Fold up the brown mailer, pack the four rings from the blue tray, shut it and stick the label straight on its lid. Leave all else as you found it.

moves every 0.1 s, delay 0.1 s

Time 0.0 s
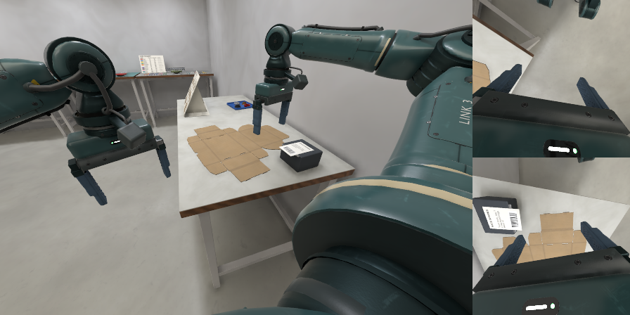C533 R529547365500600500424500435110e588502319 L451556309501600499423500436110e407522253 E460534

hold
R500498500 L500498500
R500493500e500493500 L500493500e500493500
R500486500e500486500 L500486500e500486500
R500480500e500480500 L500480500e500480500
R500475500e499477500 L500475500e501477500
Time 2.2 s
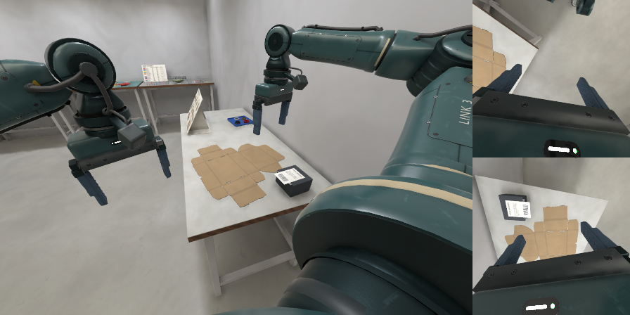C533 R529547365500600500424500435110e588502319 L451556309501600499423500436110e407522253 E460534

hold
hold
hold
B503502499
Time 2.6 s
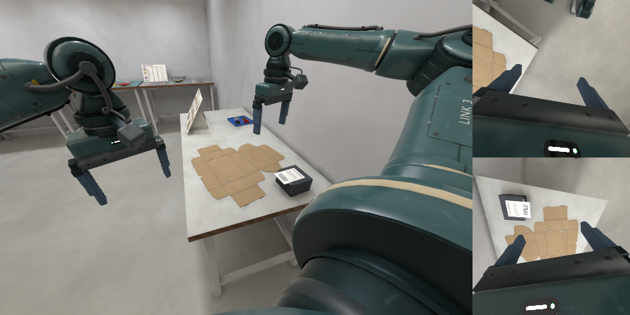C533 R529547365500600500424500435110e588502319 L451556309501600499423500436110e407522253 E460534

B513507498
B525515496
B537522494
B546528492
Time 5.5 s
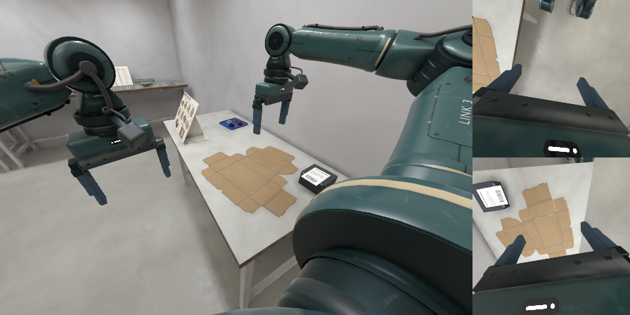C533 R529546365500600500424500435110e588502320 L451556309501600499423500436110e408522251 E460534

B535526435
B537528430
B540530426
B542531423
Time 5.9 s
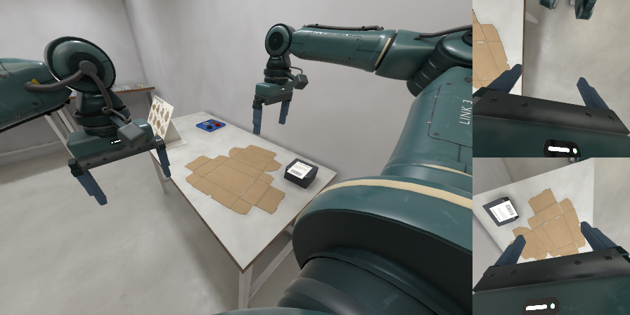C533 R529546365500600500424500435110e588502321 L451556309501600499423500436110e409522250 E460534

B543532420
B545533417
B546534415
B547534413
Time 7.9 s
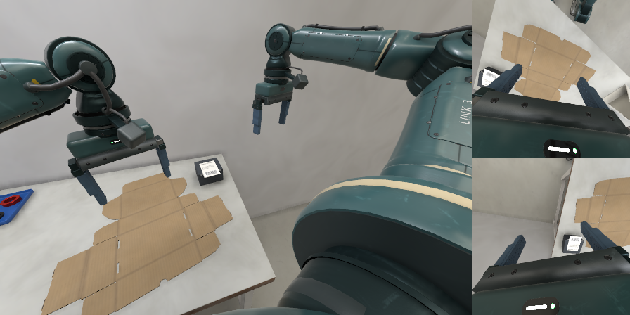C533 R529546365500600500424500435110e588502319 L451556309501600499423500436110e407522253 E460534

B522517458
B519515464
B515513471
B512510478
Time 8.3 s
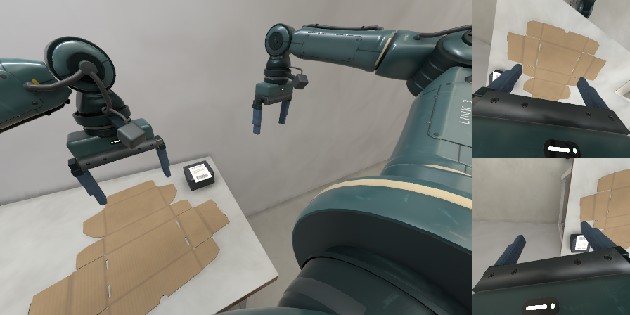C533 R529547365500600500424500435110e588502319 L451556309501600499423500436110e407522253 E460534

B508507484
B505504490
hold
hold
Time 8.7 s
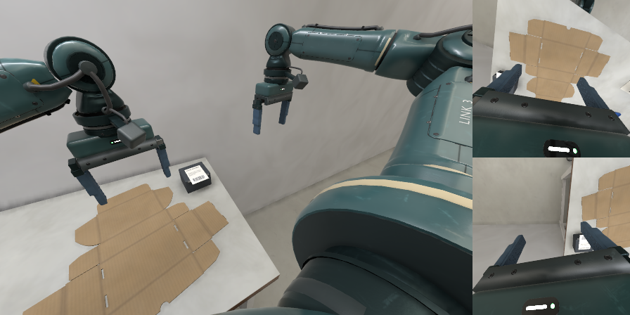C533 R529546365500600500424500435110e588502319 L451556309501600499423500436110e407522252 E460534

hold
E505501
E526507
E559516
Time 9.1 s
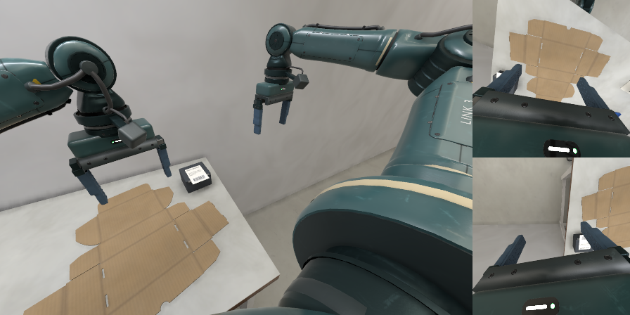C533 R530546365500600500423500436110e588502318 L452556310501600499423500437110e407522254 E461534

E593526
E616532
E620534
E605529
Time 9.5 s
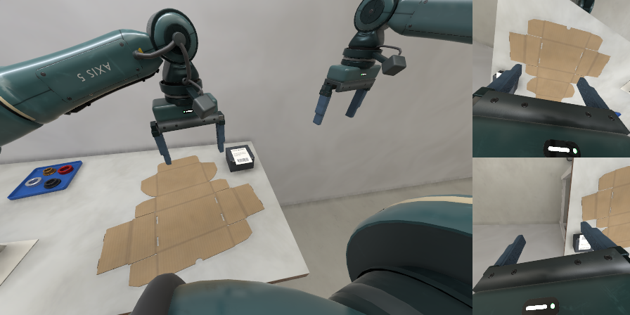C539 R578544347500600500405500468110e616499282 L485553324500600499405500469110e423520288 E482540

E572520
hold
hold
hold
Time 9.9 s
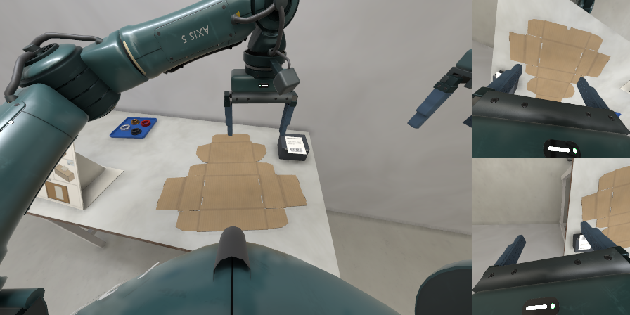C544 R610542320500600500400500498110e627497247 L515552326500600499400500499110e445518310 E499545

hold
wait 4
L502501498499499499500
L504502496497497496500
L507503494495495494500e495501500
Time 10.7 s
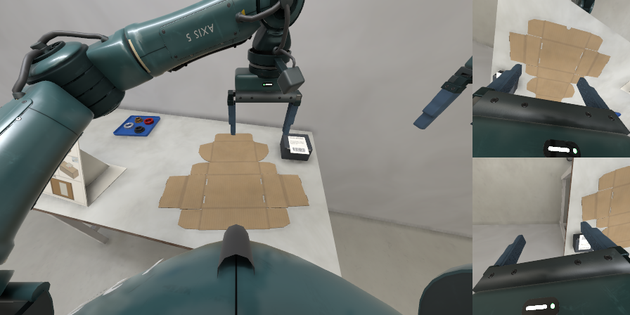C544 R611542318500600500400500499110e627497246 L516552325501600499400501499110e445518311 E500545

L509503491494493492500e493500500
L512503488492491490500e491501500
L514503485489489488500e490504501
L516501484486486487500e487504500
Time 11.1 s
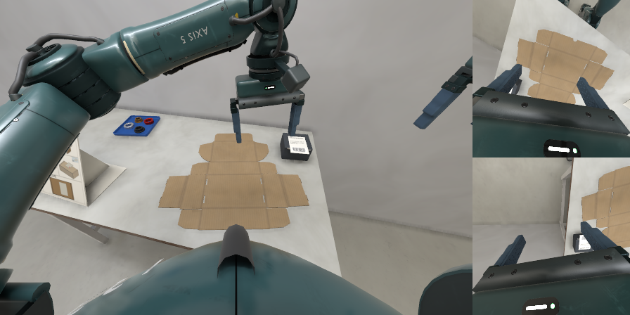C544 R611542318500600500400500499110e627497246 L520553321512599491401511489110e443519311 E500545

L518498482483484486500e486505500
L520495480479481485500e485507500
L521490479476478484500e482505499
L521485481472476484500e480505498
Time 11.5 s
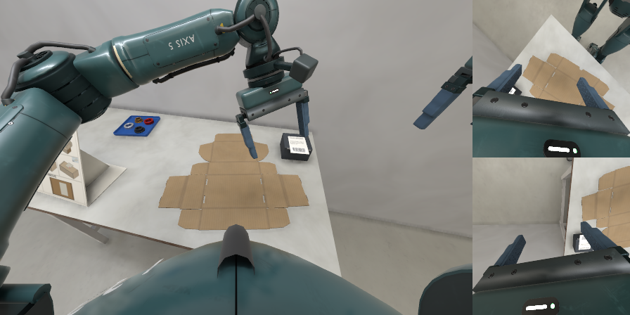C544 R611542318500600500400500499110e627497246 L528552313539588471413525458110e435521311 E500545

L521479484468474485500e480507498
L520474488464471486500e480510498
L518470494459469487500e479510497
L514467503455469488500e476508495
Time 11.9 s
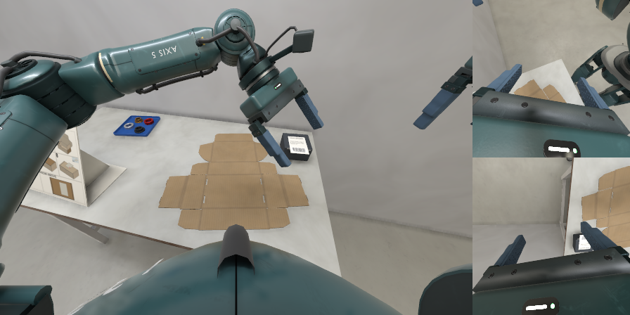C544 R611542318500600500400500499110e627497246 L536544307565563458437515424110e429523310 E500545

L510465514451468489500e475509494
L506467524448467490500e477510494
L500472535445467490500e477511493
L493479545442467491500
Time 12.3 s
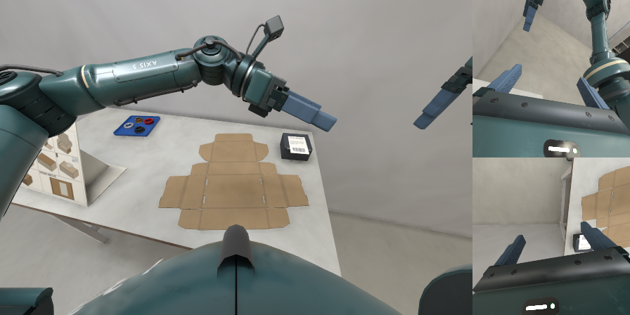C544 R611542318500600500400500499110e627497246 L541530312591523466476461411110e420527308 E500545

L485489554439467491500
L477501558438467491500
L469516560438466491500
L461530558438466491500
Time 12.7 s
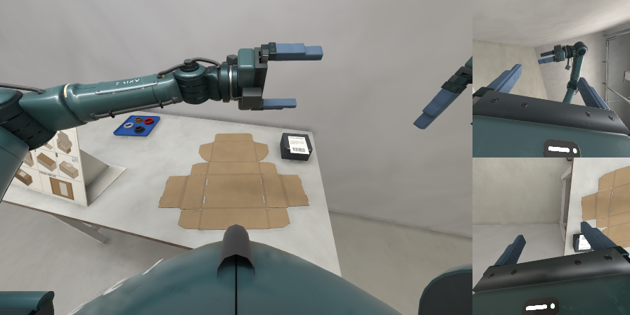C544 R611542318500600500400500499110e627497246 L535525333600497506499405467110e410531304 E500545

L455544553438466491500
L449556544439465491500
L444565532442464492500
L441572518445464493500
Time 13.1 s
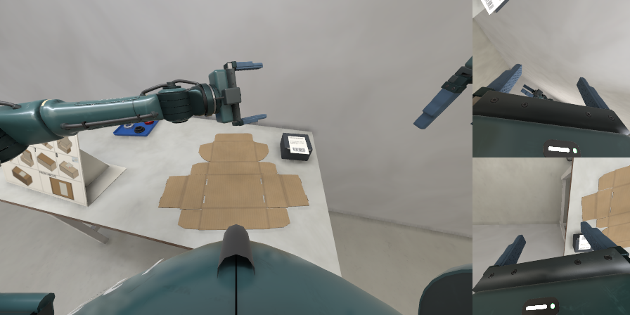C544 R611542318500600500400500499110e627497246 L517542355585512551481416550110e400533298 E500545

L439574504447464494500
L440574489450464497500e484505486
L441570477454465499500e485502486
L444564466458466501500e487501487
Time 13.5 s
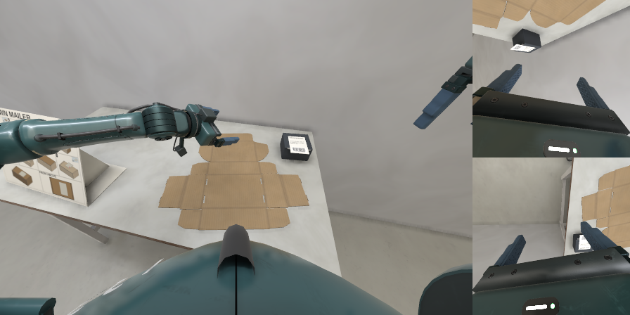C544 R611542318500600500400500499110e627497246 L489576356552558563436478573110e391538290 E500545

L447557459461468503500
L452547454465470505500
L456539451468473506500
L462531451472476507500
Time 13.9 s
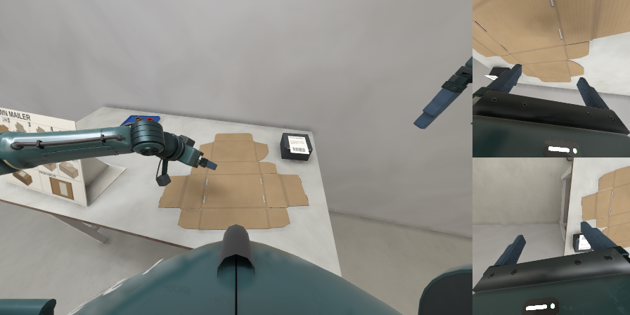C544 R611542318500600500400500499110e627497246 L467598339524588540409507541110e386539285 E500545

L467523454476479507500
L472516458479483507500
L476511464482486507500
L482508470486489506500
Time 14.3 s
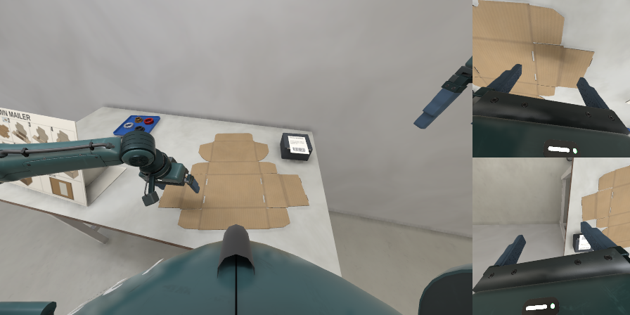C544 R611542318500600500400500499110e627497246 L455607321509598516401507513110e383540281 E500545

L487505477490492505500
L491503485493495504500
L495501492496497502500
hold
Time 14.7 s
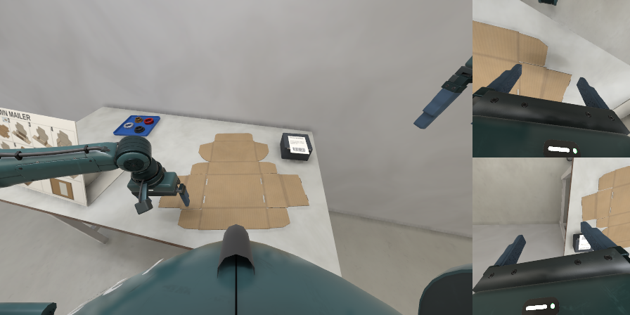C544 R611542318500600500400500499110e627497246 L449609311501600500400501499110e382540279 E500545

hold
hold
hold
hold
L500500501
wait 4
R502501499500502501500
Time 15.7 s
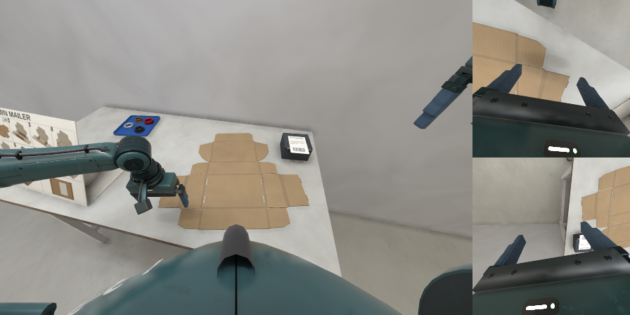C544 R611542318500600500400500499110e627497246 L449609311501600499400500498110e382540279 E500545

R505503498501504502500
R509504496502507502500
R511506495502509503500
R511509494502511505500
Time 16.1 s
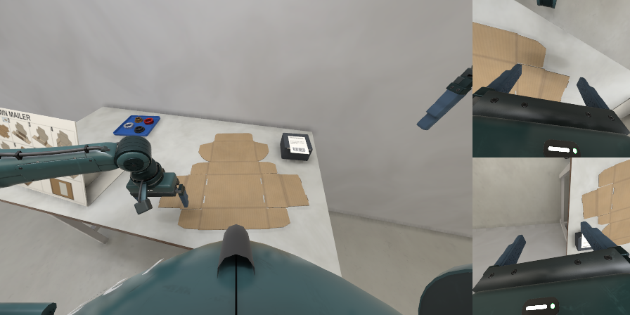C544 R614543317498600502400498506110e628500244 L449609311501600499400501498110e382540279 E500545

R512512494502513506500
R511516495502515507500
R509519496502516508500e511530489
R505523498502516509500e510533491
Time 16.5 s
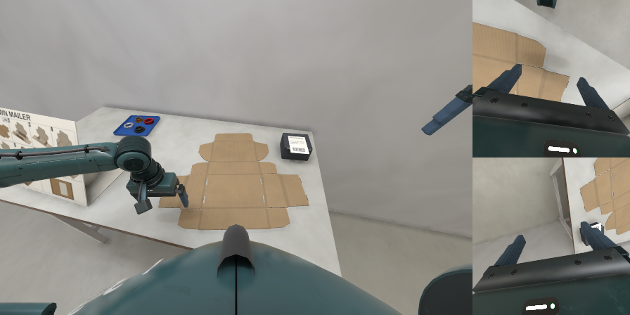C544 R619550315488599507405486528110e634512238 L449609311501600499400501498110e382540279 E500545

R501527502501515510500e509538497
R494533506500514512500e508545502
R487541511498513512500e505549508
R478549515496509512500e502551517
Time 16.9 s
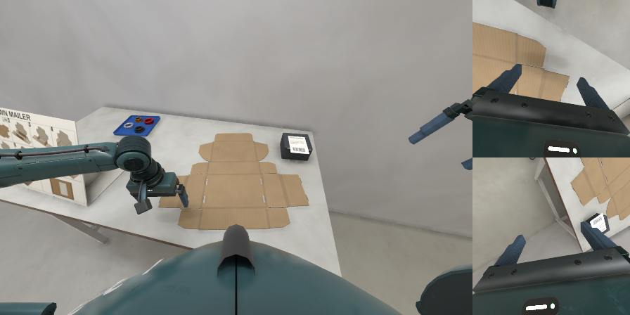C544 R618561316475596511415473545110e637525238 L449609311501600499400501498110e382540279 E500545

R470555517494505511500e497549523
R459553521495502509500e493545527
R450551522494499507500e488543534
R440546522495496505500e484537538
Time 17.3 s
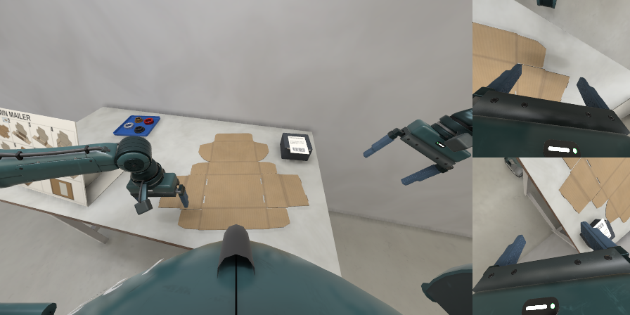C544 R603583324462592506423465553110e636545246 L449610311500600499400500498110e382540279 E500545

R433541522496493503500e480531542
R428534519497491501500e476525545 L500500500
R425528517498490499500e472519547
R425522514499489497500e469512547
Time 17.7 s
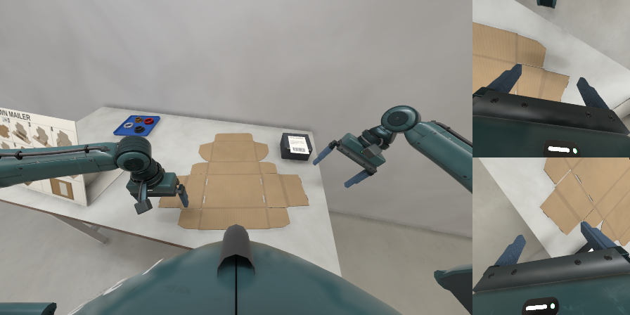C544 R571601334460591494417466545110e624561269 L449609311500600499400500498110e382540279 E500545

R427517510501488495500e467506546
R431512507503488493500e466500544
R436509504504487491500e465493542
R442507502505488490500e464490538
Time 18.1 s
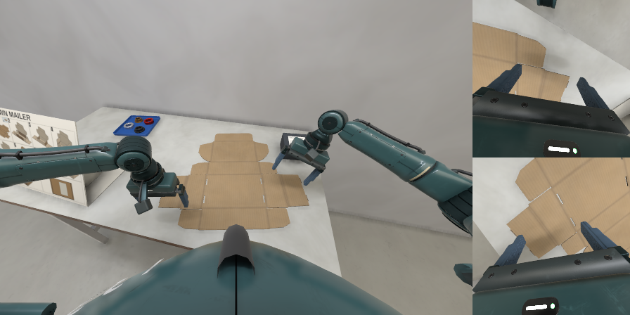C544 R545606337469594490409473531110e614562283 L449609311500600499400500498110e382540279 E500545

R449506501507488490500e466487533
R457505499507489490500e468486528
R464503499508490491500e470484524
R469502499508491491500e472484520
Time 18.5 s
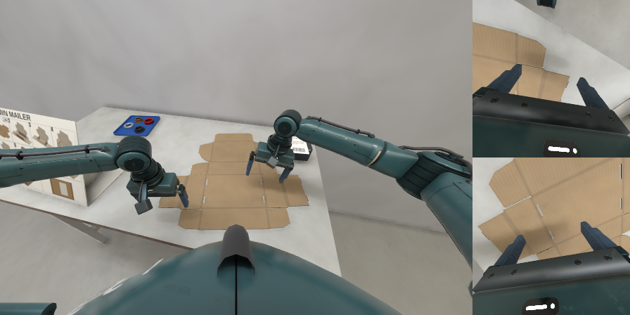C544 R524609337486599496402487511110e596556300 L449610311500600499400500498110e382540279 E500545

R475502500508492492500e475484517
R481502500507493493500e479486513
R486501500506495494500e482488510
R490500500504496495500e487490507
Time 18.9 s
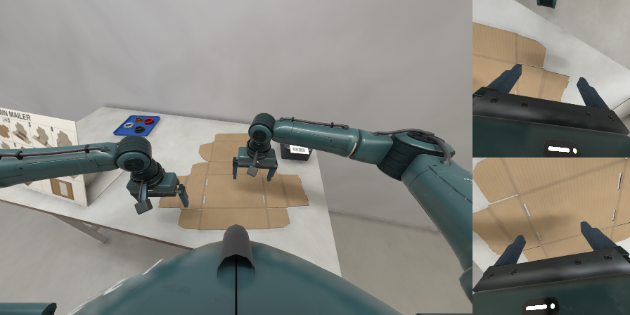C544 R516610337496600505400496501110e588551305 L449610311500600499400500498110e382540279 E500545

R493500500503497497500e490493505
R496500501502498498500
hold
hold
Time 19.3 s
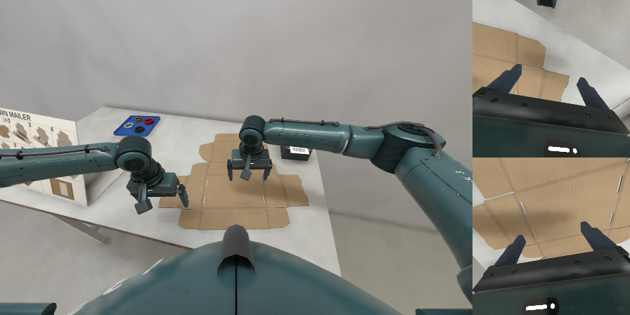C544 R513610337500600509400501497110e584548308 L449610311501600499400500498110e382540279 E500545

hold
L500502500
R500500499500500500460 L500504500500500500460
R500501500500500500460 L500507500500500500460
R500503500500500500460 L500510500500500500460
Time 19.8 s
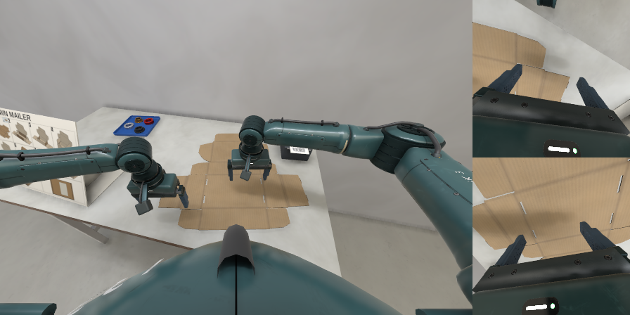C544 R513610337500600509400501497103e584548308 L449611311500600499400500498104e382541279 E500545

R500512500500500500466 L501512500500500501460
R499523499 L501512500500500501460
R500534499 L500512501500500500460
R500538500 L500512500500500500460
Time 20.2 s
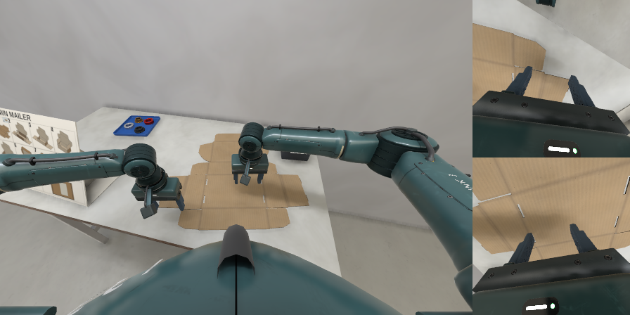C544 R513616337500600509400501497067e583551307 L449615311500600499400500498068e383543280 E500545

R500535500 L500512500500500500460
R500527500 L501511500500500500460
R500517500500500501500e498506499 L500508500500500500460
R500513500 L500506500500500500463
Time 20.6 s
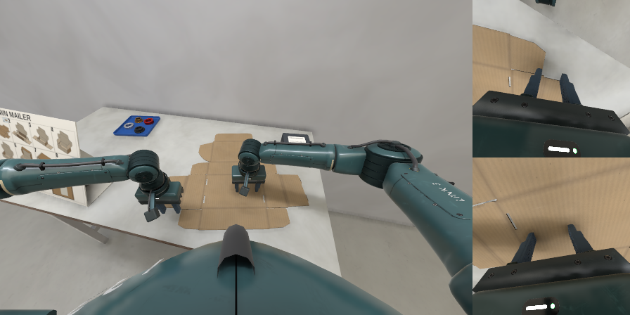C544 R513628337500600509400500497064e581558306 L449620311500600499400500498032e383545281 E500545

hold
hold
hold
hold
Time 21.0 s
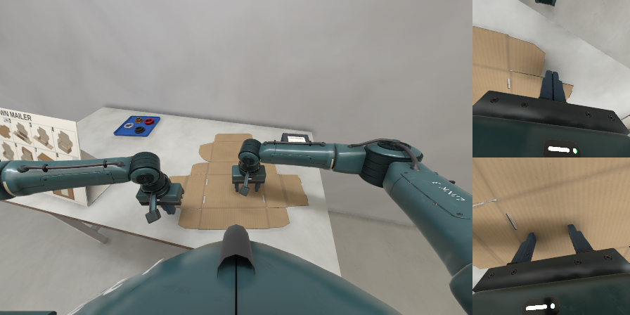C544 R513628337500600509400500497064e581557307 L449621311500600499400500498000e383545282 E500545

hold
R500513500
hold
hold
L499501502
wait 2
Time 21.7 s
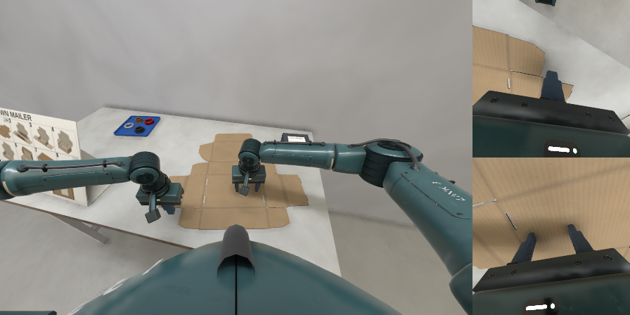C544 R513628337500600509400500497064e581557307 L449621311500600499400500498000e383545282 E500545

hold
L502505501e502499503
L503511501e503502504
L503516501e505505505
L503519501
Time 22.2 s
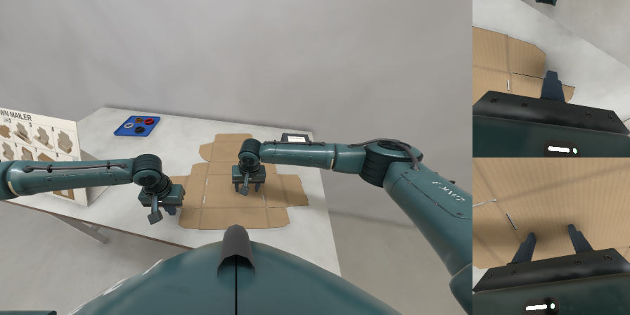C544 R513628337500600509400500497064e581557307 L450625311500600499400500498000e385546283 E500545

L504516501
L504511501
L505504502
L506501502
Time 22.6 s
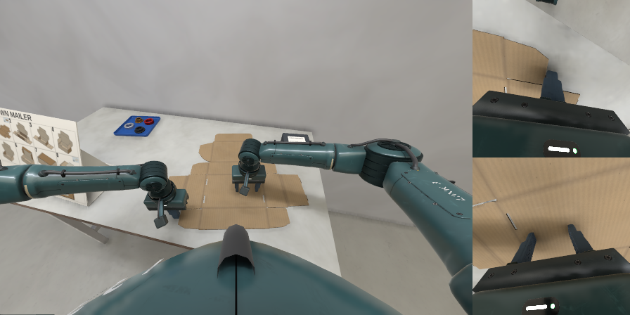C544 R513628338500600509400500497064e581557307 L451629311499600499400499498000e386548284 E500545

L507497502
L507493502
L508488502
L509484502
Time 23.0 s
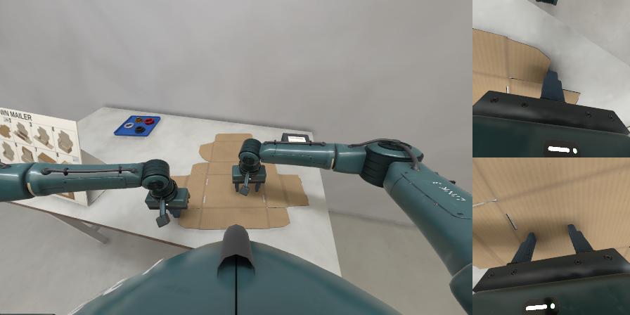C544 R513628338500600509400500497064e582557307 L452627311498600499400498498000e387548285 E500545

L510482501500500497500
L512482501500500495500
L515483502500501493500
L519485502500501491500
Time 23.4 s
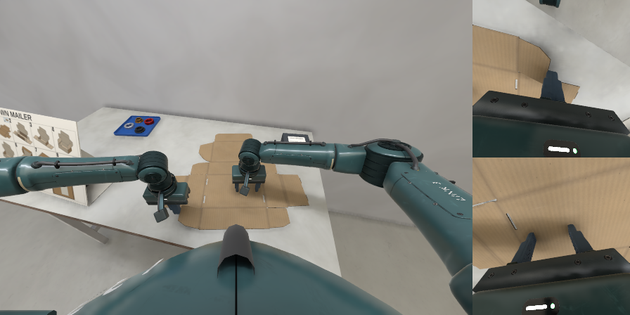C544 R513628338500600509400500497064e582557307 L454620311501600499400501498000e387546285 E500545

L523489502501500489500
L526493502501500487500
L528497502500500487500
L529498502500500486500e502502502
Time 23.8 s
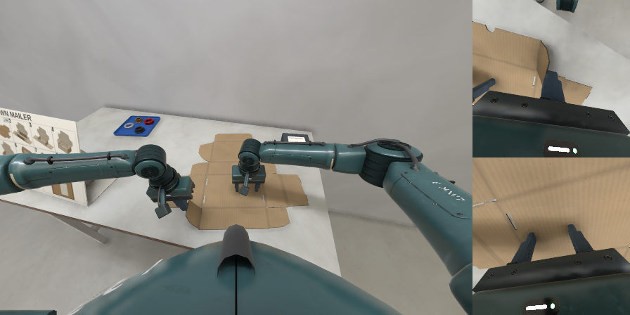C544 R513628337500600509400500497064e581557307 L463615311515599500401515498000e386545285 E500545

L530501502500500486500e502505502
L529506502500500487500e504508503
L527512501500500490500e507513505
L523517501500500493500
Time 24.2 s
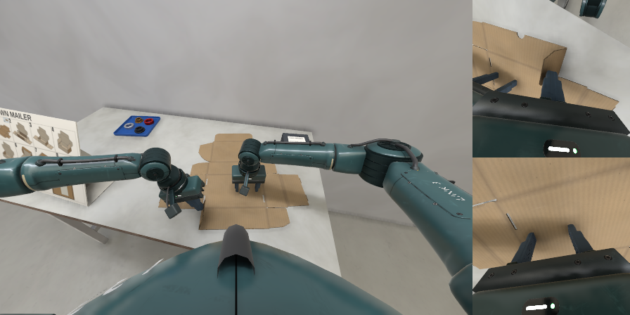C544 R513628337500600509400500497064e581557307 L475616312533594500406533498000e388548286 E500545

L519521501
L514522502
L509518502
L504511501
